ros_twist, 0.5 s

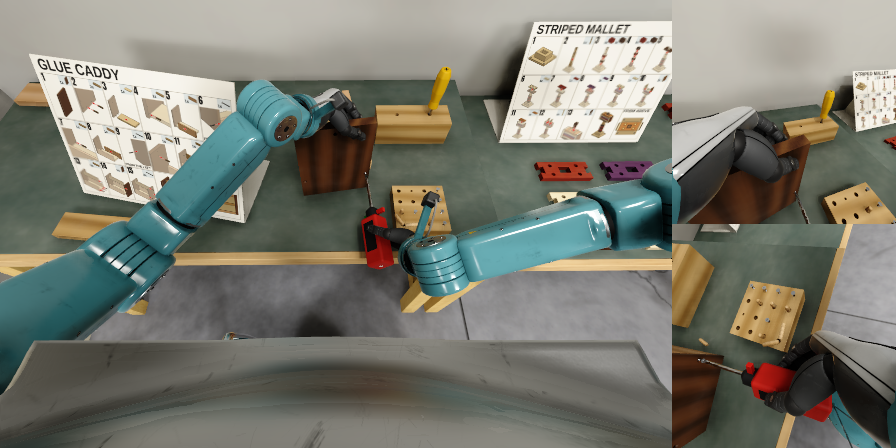R 384 -95 860, 58 63 -52, 7 -67 -74, 36, tips 15 20 124, 21 70 125, 4 72 125. L 544 -46 987, 1 -67 -74, -100 -4 2, 11, tips 17 -35 124, 20 -62 125, 4 -61 125. Base. Head 0 62. Camera 111 0 1409, 47 0 -88, 0 -100 0

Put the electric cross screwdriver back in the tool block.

right_twist: {linear: {x: -0.001, y: 0.001, z: -0.002}, angular: {x: 0.44, y: 0.06, z: 0.01}}
right_gripper: {position: 0.021}
right_thumb: {thumb_x: 0.000, thumb_y: 0.000, thumb_z: 0.000}
right_index: {index_x: 0.000, index_y: 0.000, index_z: 0.000}
right_middle: {middle_x: 0.000, middle_y: 0.000, middle_z: 0.000}
left_twist: {linear: {x: 0.000, y: 0.000, z: 0.000}, angular: {x: 0.00, y: 0.00, z: 0.00}}
left_gripper: {position: 0.000}
left_thumb: {thumb_x: 0.000, thumb_y: 0.000, thumb_z: 0.000}
left_index: {index_x: 0.000, index_y: 0.000, index_z: 0.000}
left_middle: {middle_x: 0.000, middle_y: 0.000, middle_z: 0.000}
cmd_vel: {linear: {x: 0.000, y: 0.000}, angular: {z: 0.000}}
head: {pan: 0.00, tilt: 0.00}
